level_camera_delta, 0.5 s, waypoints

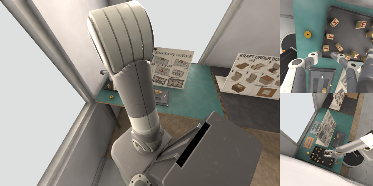R -160 603 509, 1 100 6, 10 -6 99, 27, tips 0 -27 176, 30 125 157, 0 24 178, -30 125 157. Base. Head -42 54. Camera 679, 0 81 59, 100 0 0

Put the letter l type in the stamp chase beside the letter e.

R498503500500497501501t500500500i500501500m500500500r500499500 B500500500
